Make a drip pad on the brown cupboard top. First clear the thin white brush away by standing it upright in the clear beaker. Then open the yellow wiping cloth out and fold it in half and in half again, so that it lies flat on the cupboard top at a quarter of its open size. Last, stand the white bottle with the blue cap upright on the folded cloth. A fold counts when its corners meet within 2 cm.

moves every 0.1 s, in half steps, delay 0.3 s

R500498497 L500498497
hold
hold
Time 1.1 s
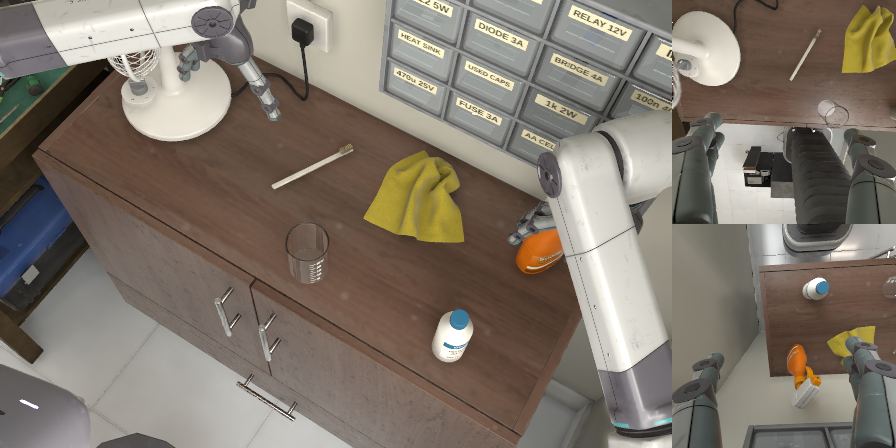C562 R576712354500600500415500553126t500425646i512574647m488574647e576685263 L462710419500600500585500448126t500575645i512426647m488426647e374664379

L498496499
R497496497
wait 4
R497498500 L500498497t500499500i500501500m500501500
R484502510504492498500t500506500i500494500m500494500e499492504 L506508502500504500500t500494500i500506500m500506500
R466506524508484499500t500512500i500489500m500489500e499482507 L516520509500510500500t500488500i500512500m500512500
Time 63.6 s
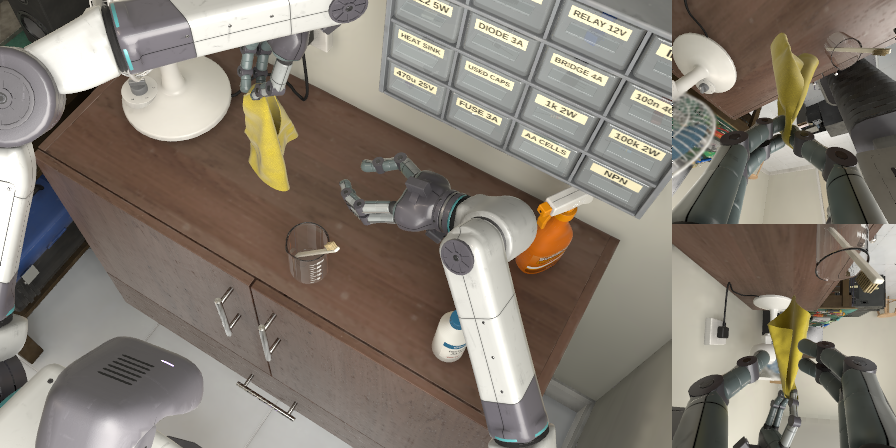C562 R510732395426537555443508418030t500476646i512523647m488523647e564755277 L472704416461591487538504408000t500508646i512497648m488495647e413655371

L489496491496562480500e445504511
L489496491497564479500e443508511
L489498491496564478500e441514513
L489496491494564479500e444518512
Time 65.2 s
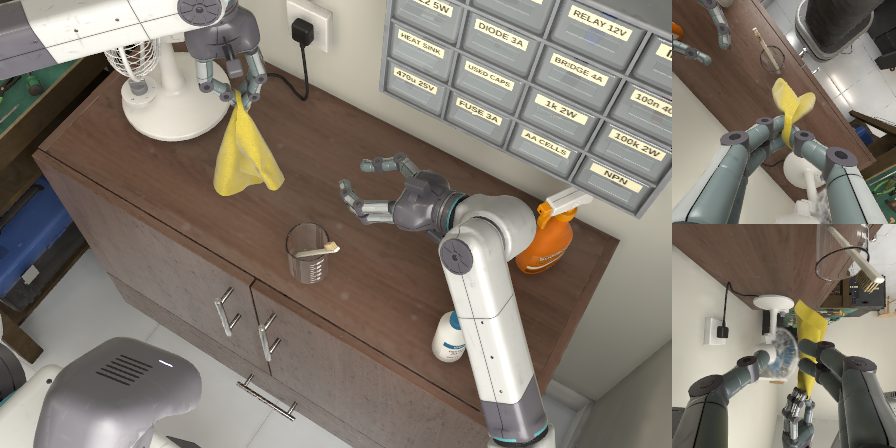C562 R510732395426537555443508418030t500476646i512523647m488523647e564755278 L467704411510599487402507483000t500508646i512498648m488495647e376668379

L495498493477566493500e547520517
L495496493478564492500e551514515
L495498493477562493500e551496502
L498498493481556494500e559462487
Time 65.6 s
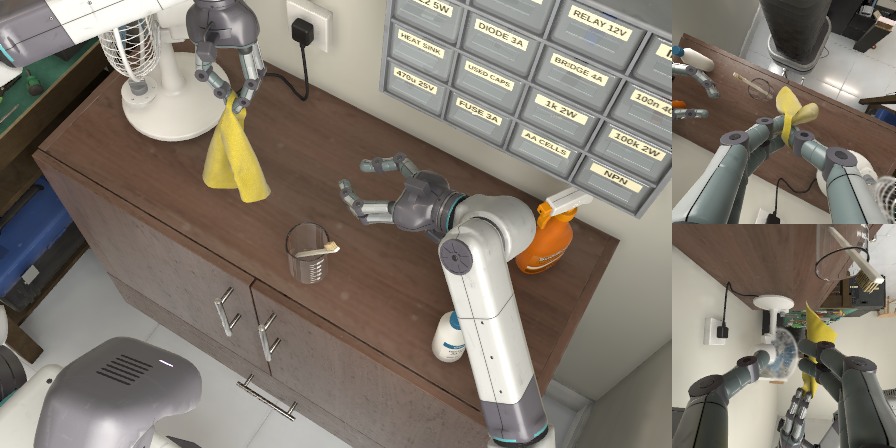C562 R510732395426537555443508418030t500476646i512523647m488523647e564755277 L465704410504594467405514527000t500508646i512498648m488495647e383672382

L498496493484548494500e559440472
L498494493488536495500e557440468
L498496496491526498500e550454470
L498496496496520499500e544470480
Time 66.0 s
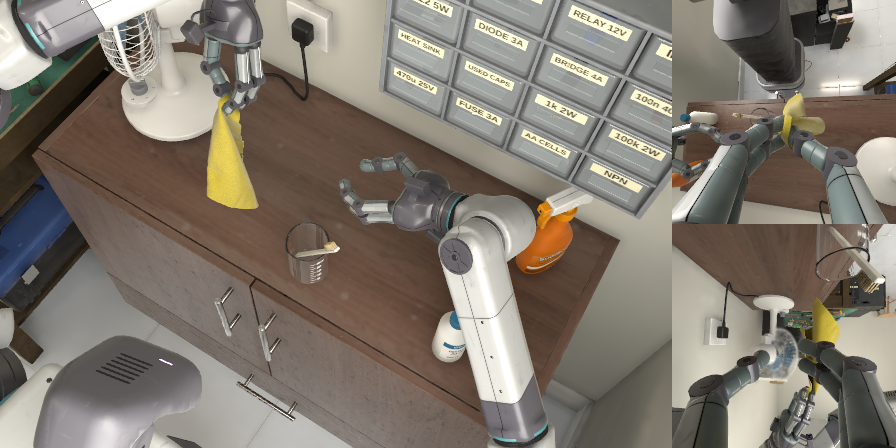C562 R509732395426537555443508418030t500476646i512523647m488523647e564755277 L464704409491588454425525562000t500508646i512498648m488495647e392665380

hold
hold
L498498499500500500500
hold
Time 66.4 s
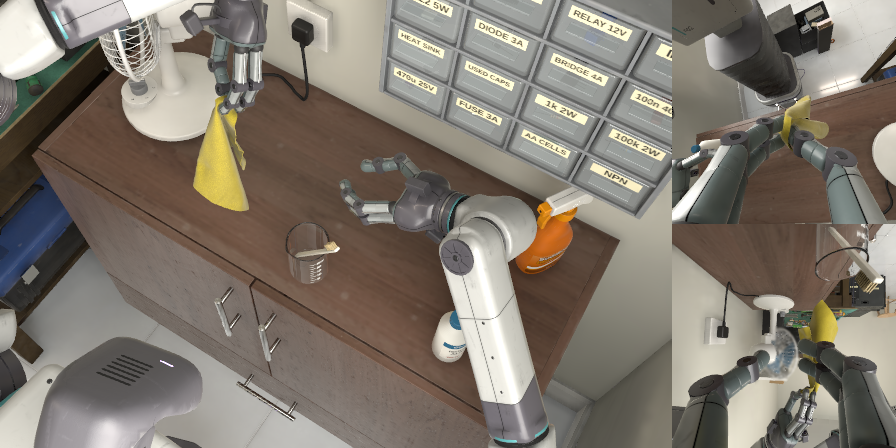C562 R510732395426537555443508418030t500476646i512523647m488523647e564755277 L464703408485586451438530572000t500508646i512498648m488495647e398658375

hold
hold
hold
hold
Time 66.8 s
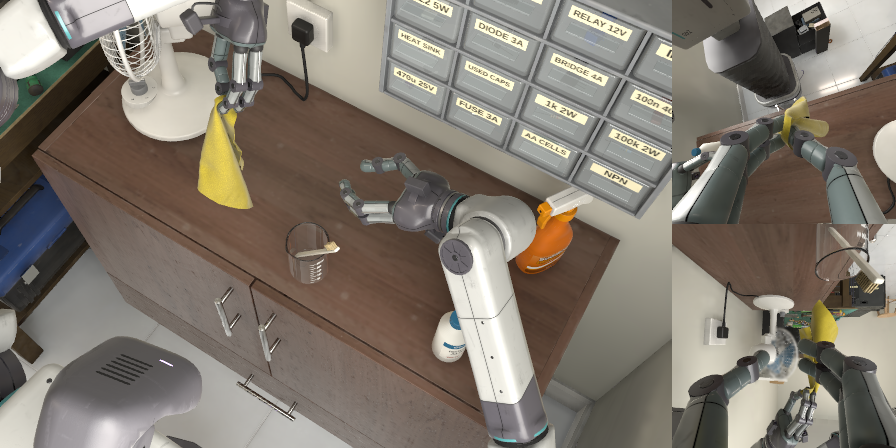C562 R510732395426537555443508418030t500476646i512523647m488523647e564755277 L464703409484586451438530572000t500508646i512498648m488495647e398658375

hold
hold
hold
hold
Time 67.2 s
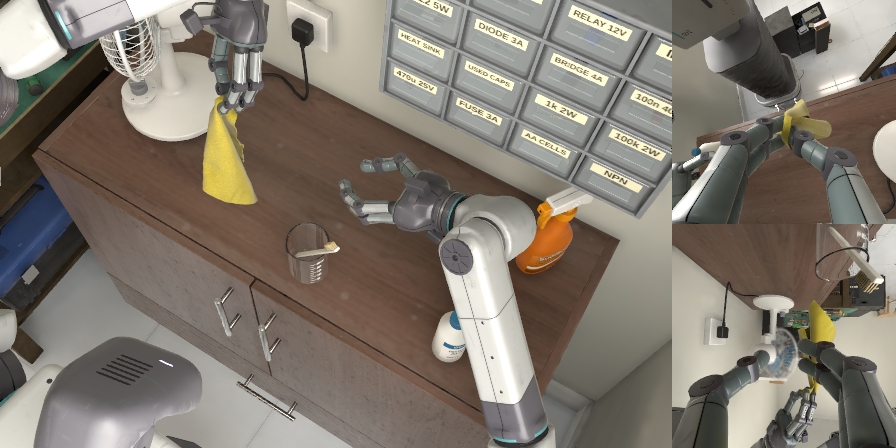C562 R510732395426537555443508418030t500476646i512523647m488523647e564755277 L464703408484586451438530572000t500508646i512498648m488495647e398658375

hold
hold
hold
hold
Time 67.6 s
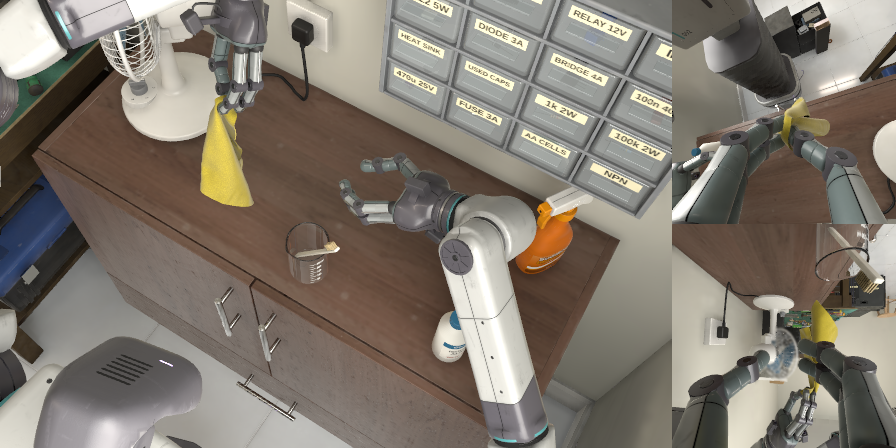C562 R510732395426537555443508418030t500476646i512523647m488523647e564755277 L464703408484586451438530572000t500508646i512498648m488495647e398658375

hold
hold
hold
hold
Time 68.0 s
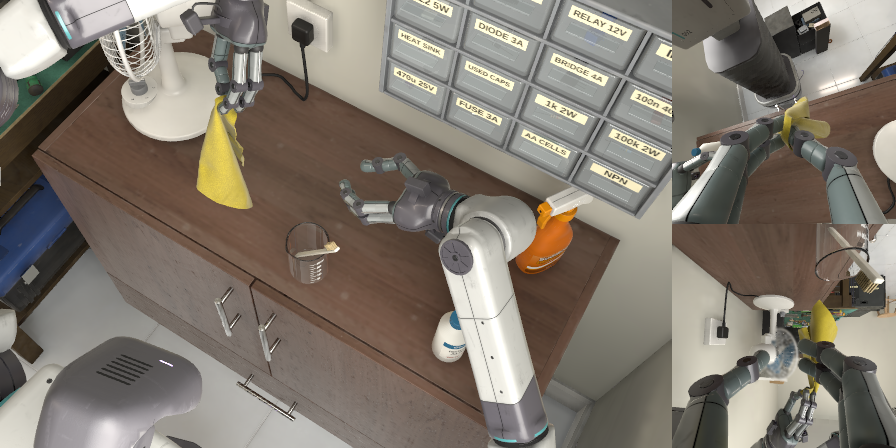C562 R510732395426537555443508418030t500476646i512523647m488523647e564755277 L464703408484586451438530572000t500508646i512498648m488495647e398658375

hold
hold
hold
hold
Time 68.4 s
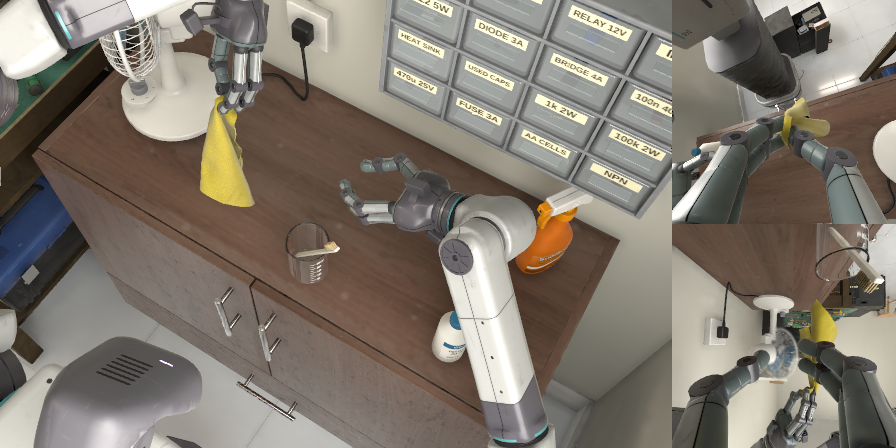C562 R510732395426537555443508418030t500476646i512523647m488523647e564755277 L464703408484586451438530572000t500508646i512498648m488495647e398658375

hold
hold
hold
hold
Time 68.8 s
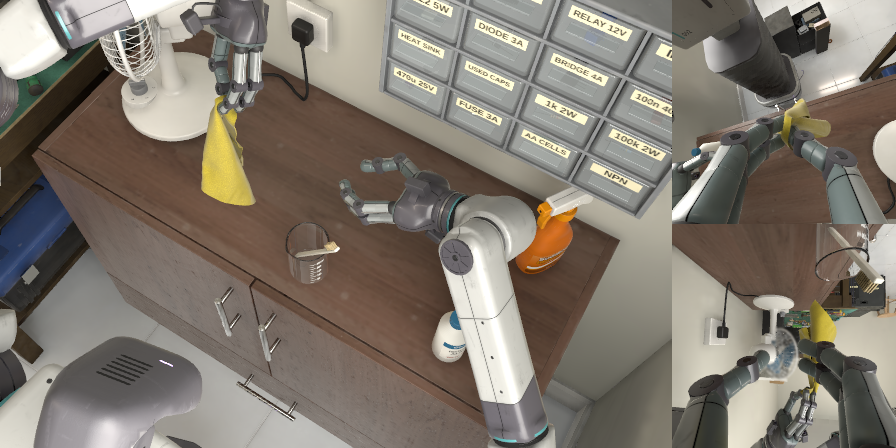C562 R510732395426537555443508418030t500476646i512523647m488523647e564755277 L464703408484586451438530572000t500508646i512498648m488495647e398658375

hold
hold
hold
hold
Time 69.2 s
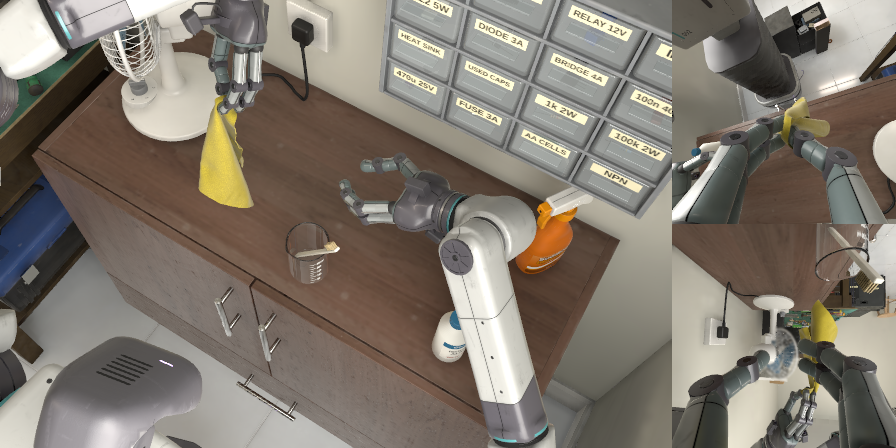C562 R510732395426537555443508418030t500476646i512523647m488523647e564755277 L464703408484586451438530572000t500508646i512498648m488495647e398658375

hold
hold
hold
hold
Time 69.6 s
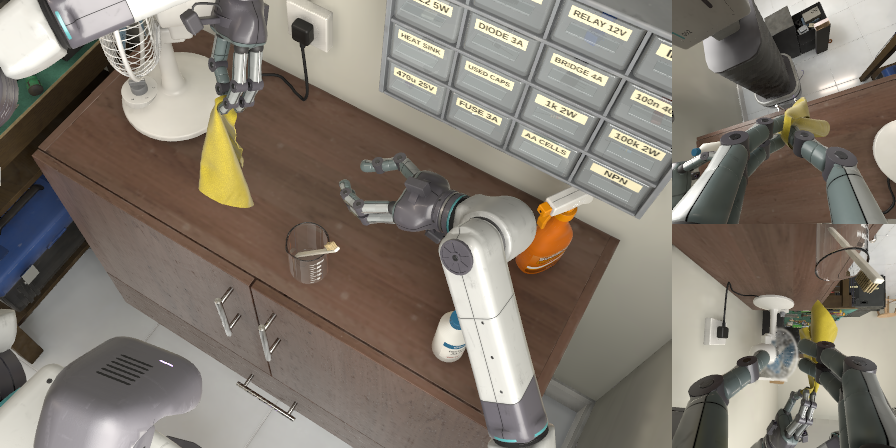C562 R510732395426537555443508418030t500476646i512523647m488523647e564755277 L464703408484586451438530572000t500508646i512498648m488495647e398658375

hold
hold
hold
hold
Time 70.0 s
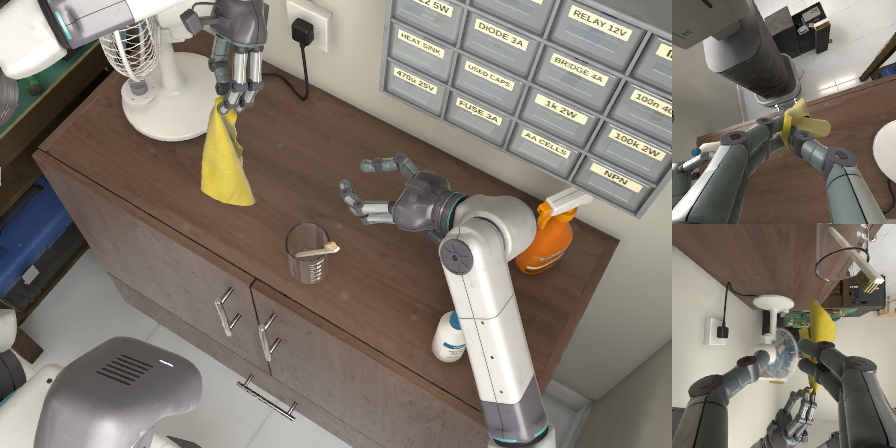C562 R510732395426537555443508418030t500476646i512523647m488523647e564755277 L464703408484586451438530572000t500508646i512498648m488495647e398658375

hold
hold
hold
hold
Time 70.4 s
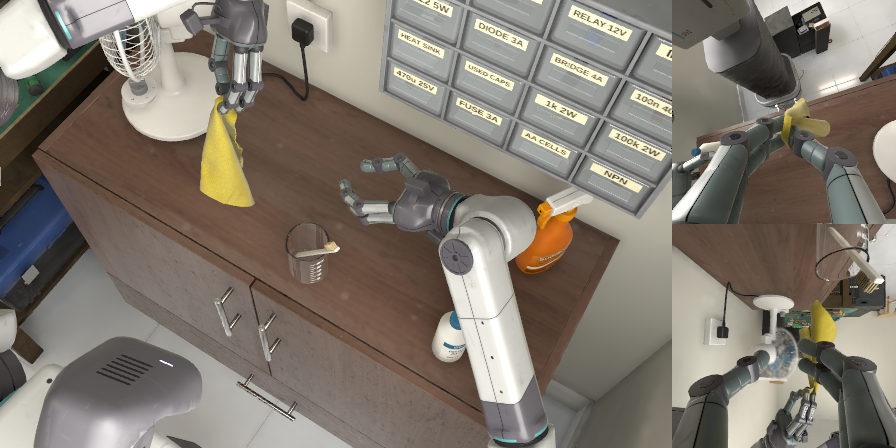C562 R510732395426537555443508418030t500476646i512523647m488523647e564755277 L464703408484586451438530572000t500508646i512498648m488495647e398658375

hold
hold
hold
hold
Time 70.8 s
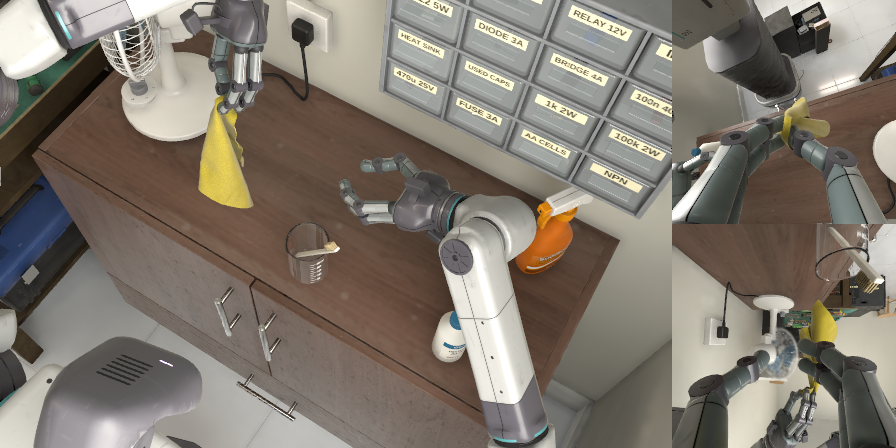C562 R510732395426537555443508418030t500476646i512523647m488523647e564755277 L464703408484586451438530572000t500508646i512498648m488495647e398658375

hold
hold
hold
hold
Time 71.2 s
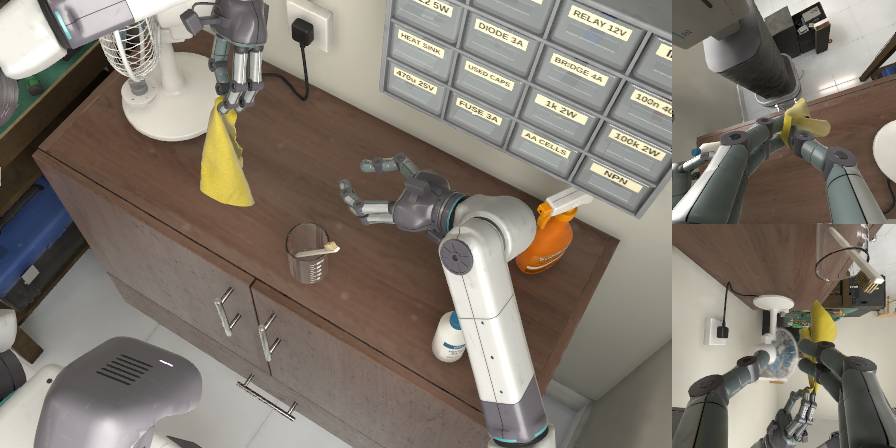C562 R510732395426537555443508418030t500476646i512523647m488523647e564755277 L464703408484586451438530572000t500508646i512498648m488495647e398658375

hold
hold
hold
hold
